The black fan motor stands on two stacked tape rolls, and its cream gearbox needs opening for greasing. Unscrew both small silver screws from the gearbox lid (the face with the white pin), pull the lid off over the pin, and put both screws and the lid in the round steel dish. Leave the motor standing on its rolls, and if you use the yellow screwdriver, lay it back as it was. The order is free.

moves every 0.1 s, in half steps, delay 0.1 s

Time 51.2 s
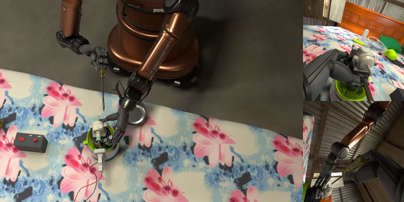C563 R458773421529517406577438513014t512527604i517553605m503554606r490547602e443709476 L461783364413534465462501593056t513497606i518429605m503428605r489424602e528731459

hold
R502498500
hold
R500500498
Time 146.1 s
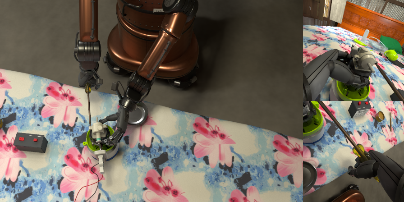C563 R453787410546588506412547488000t515541599i518534555m505532555r492531553e457691475 L461783363413534464462501592055t514496606i518428606m504428605r489425602e527731459

Ri499505499 Lt498460492
Ri500503497m499504498
R501498508502500500500i500502495m500502495
R502500520
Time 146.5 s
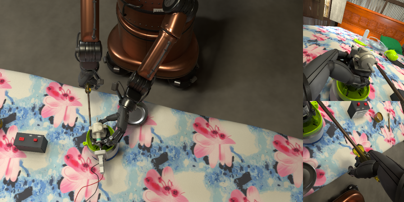C563 R453787410545589506412546488000t515541599i516536557m504536557r492531554e458691475 L461783363413534464462501592055t514496606i518428606m504428605r489425602e527731459

R504498520505498488500
R509494513507498467500i502499496m501497497
R512488505506500451500i503499494m502497495r499501495
R514482501505500447500i504500492m502497493
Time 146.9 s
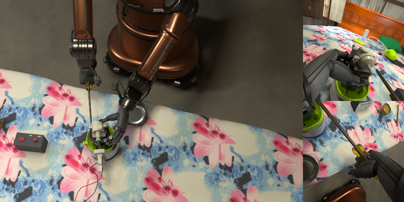C563 R455786414559580509421560490000t515542599i517535556m504534556r492531553e452689476 L461783364413534464462501593055t512496606i518428606m504428605r490424602e528731459

R514482501505500447500m501499492
R512484501503500446500i501501492m500501492
R510482501503500446500i498502493m499502493
R508482501503500446500
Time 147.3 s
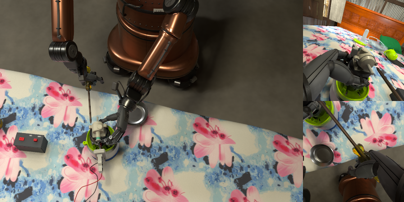C563 R459782414586550511451587492000t515542599i519533554m505532554r491530552e438697479 L461783364413534464462501593055t512496606i518428606m504428605r490424602e528731459

R508486499502502460500
R502490502502500480500
R500494502
R498500500500500500500
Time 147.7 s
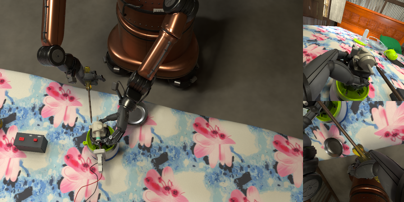C563 R460778414596527512473596494000t515542599i517533554m505532553r491530552e433708480 L461783364413534465462501593055t512496606i518428606m504428605r490424602e528731459

hold
Lt502459492
hold
R500498498
R500498496
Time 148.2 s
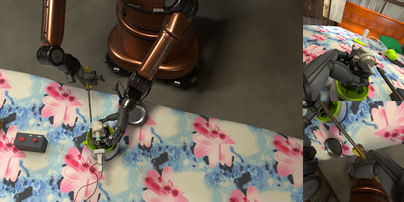C563 R460778414595527512473596495000t515542599i517533554m505532553r491530552e433709480 L461783364413534465462501593055t512496606i518428606m504428605r490424602e528731459

R499498494
R499498494
hold
hold
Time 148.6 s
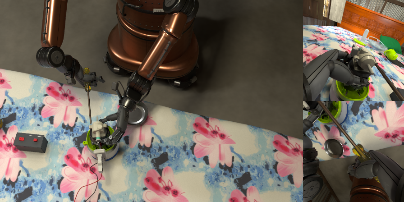C563 R460778412595527512473596495000t515542599i517533554m505532553r491530552e434711479 L461783364413534465462501593055t512496606i518428606m504428605r490424602e528731459

R500498498
R500498498500500502500 Lt503459492
R500506498497500514500
R500508496497500528500
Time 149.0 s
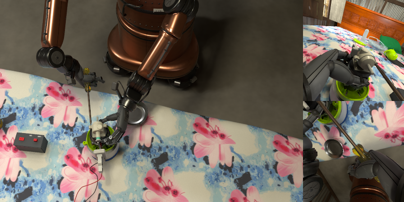C563 R460779412595529512471596494000t515542599i517533554m505532553r491530552e435712479 L461783364413534464462501593055t512496606i518428606m504428605r490424602e528731459

R500508496497500534500
R494508499497498536500
R494510499497498538500
R494508497497498538500
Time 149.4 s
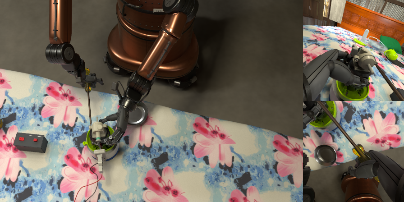C563 R458782412585552510448585492000t515541599i517533554m505532553r491530552e437701478 L461783364413534464462501593055t513496606i518428606m504428605r490424602e528731459

R494508497497498536500
R492508497497498536500
R492506497497498536500
R492506497497498536500
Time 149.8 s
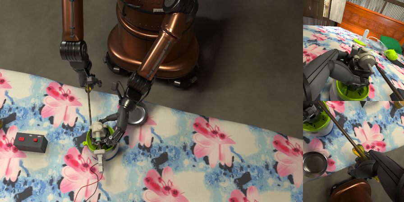C563 R456785411567574509427568489000t515541599i517533554m505532553r491530552e445693477 L461783364413534464462501593055t513496606i518428606m504428605r490424602e528731459

R490508497497498536500
R490508495497498534500
R494500497500498522500
hold
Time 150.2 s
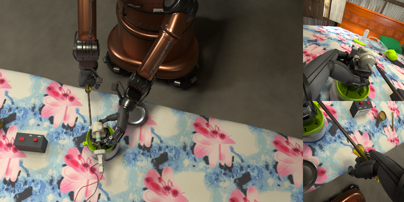C563 R453787411547588506413548486000t515541599i517533554m505532553r491530552e456690476 L461783364413534464462501593055t513496606i518428606m504428605r490424602e528731459

hold
R504500498502500502500
R504498498
hold
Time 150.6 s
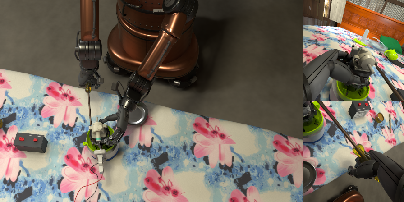C563 R453787411546589506412546486000t515541599i517533554m505532553r491530552e457690475 L461783364413534464462501592055t513496606i518428606m504428605r490424602e528731459

R500500502500500500500
R501500510
R499496516504498498500
R505494514506498479500
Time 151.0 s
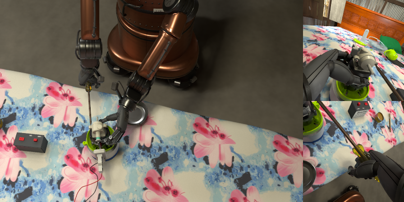C563 R453787412546589506412546486000t515541599i517533554m505532553r491530552e458688476 L461783364413534464462501593055t513496606i518428606m504428605r490424602e528731459

R513490507506500457500
R514486503505502447500
R514484501505502447500
R510482501505500447500
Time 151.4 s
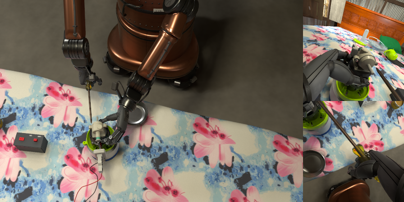C563 R456785413571570509431571489000t515541599i517533554m505532553r491530552e446690477 L461783364413534464462501593055t513496606i518428606m504428605r490424602e528731459

R510482501503500446500
R510480499503502446500
R508482499504502449500 Lt504459492
R504486502503502470500
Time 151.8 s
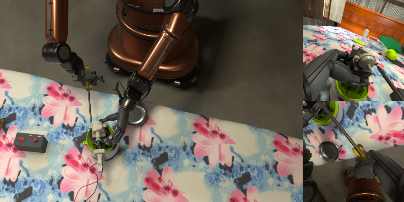C563 R460780413592537511464593493000t515541599i517533554m505532553r491530552e434702480 L461783364413534464462501593055t513496606i518428606m504428605r490424602e528731459

R500494502501500490500
hold
hold
hold
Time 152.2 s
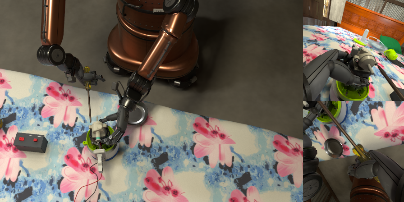C563 R460778413595528511473596494000t515541599i517533554m505532553r491530552e433708480 L461783364413534465462501593055t513496606i518428606m504428605r490424602e528731459

R500502498
R500504496
R499502494
R501500494
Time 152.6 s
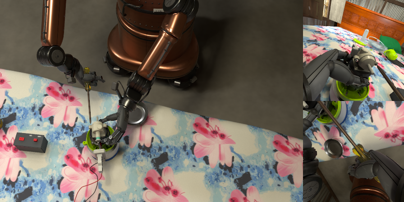C563 R460779413595528511473596494000t515541599i517533554m505532553r491530552e433709480 L461783364413534465462501593055t513496606i518428606m504428605r490424602e528731459

hold
hold
R500498498
hold
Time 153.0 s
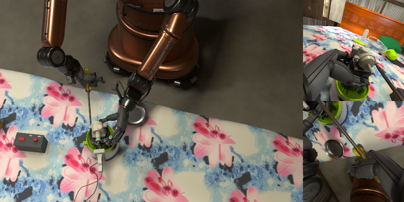C563 R460779412595528511473596494000t515541599i517533554m505532553r491530552e434710480 L461783364413534464462501593055t513496606i518428606m504428605r490424602e528731459

R500506496497500514500
R498510498497500528500
R498508498497500534500
R492510499497498536500
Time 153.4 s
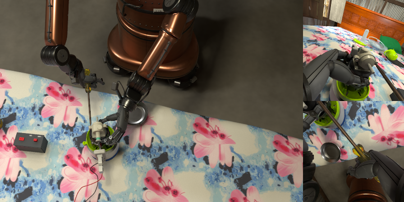C563 R459781411591541510460591492000t515541599i517533554m505532553r491530552e435706479 L461783364413534464462501593055t514496606i518428606m504428605r490425602e528731459

R492510497497498536500
R496510496497500536500
R494508497497500536500
R490504499499498536500
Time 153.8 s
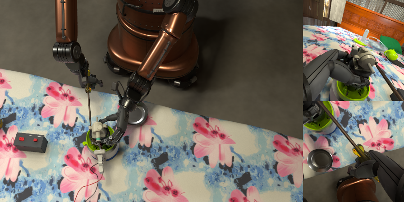C563 R457784411577564508437577489000t515541599i517533554m505531553r491530552e441697478 L461783364413534464462501593055t514496606i518428606m504428605r490425602e528731459

R490506499499498538500
R490506497499498538500
R490508495497498536500
R492504497499500534500
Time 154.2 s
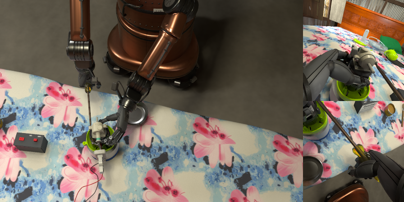C563 R454787411557582507419557487000t515541599i517533554m505531553r491530552e450691476 L461783364413534464462501593055t515496606i518428606m504428605r490425602e528731459

R496502498500500522500
hold
hold
hold
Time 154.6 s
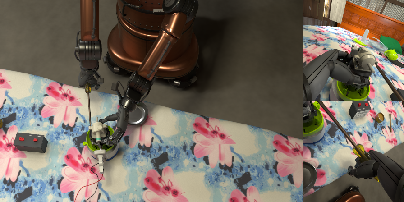C563 R453788410546589505412546486000t515541599i517533554m505531553r491530552e458690475 L461783364413534464462501592055t515496606i518428606m504428605r490425602e528731459

R499496512 Lt501459492r501506500
R500496522504500498500
R507494515506500479500
R514492505506500457500
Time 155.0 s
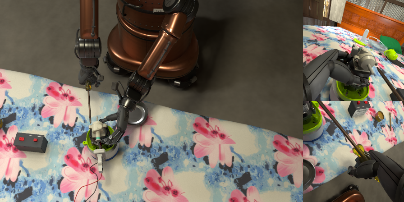C563 R453787413549587506414549487000t515541599i517533554m505531553r491530552e457687476 L461783364413534464462501593055t513496606i518428606m504428605r490425602e528731459

R512488503506500449500
R514484503505500447500
R514480501505500445500
R510480501505500445500
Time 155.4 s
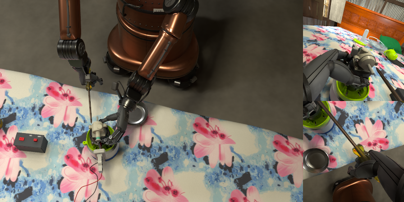C563 R458784413577563509438578490000t515541599i517533554m505531553r491530552e443692478 L461783364413534464462501593055t513496606i518429606m504428605r490425602e528731459

R506480501505500447500
R506480501506500451500
R502486502503500470500
hold
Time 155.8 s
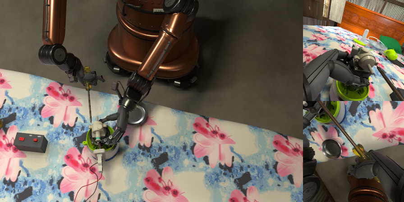C563 R460779414595530511471595494000t515541599i517533554m505531553r491530552e433706480 L461783364413535464462501593055t513496606i518429606m504428605r490425602e528731459

hold
hold
R500500498
R500500496
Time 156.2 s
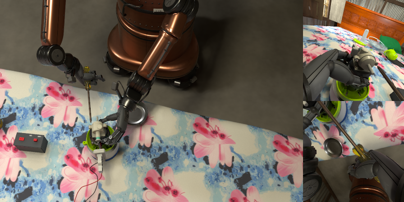C563 R460778414595528511472596494000t515541599i517533554m505531553r491530552e433708480 L461783364413534464462501593055t513496606i518429606m504428605r490425602e528731459

R499500494
R499500494
hold
R500498498
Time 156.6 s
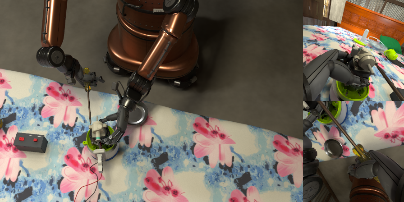C563 R460779412595528512472596494000t515541599i517533554m505531553r491530552e434710479 L461783364413534464462501593055t513496606i518429606m504428605r490425602e528731459

R504498498500502498500
hold
R500502498499500508500
R496506498498498522500
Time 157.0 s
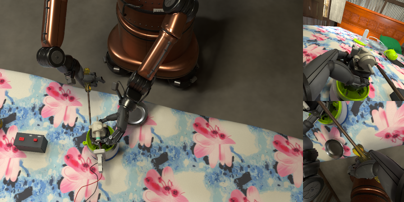C563 R460779412595528510472596494000t515541599i517533554m505531553r491530552e434711479 L461783364413534464462501593055t513496606i518428606m504428605r490425602e528731459

R496508496497498532500
R496512496495498537500
R494512497495498537500
R496508498497500536500
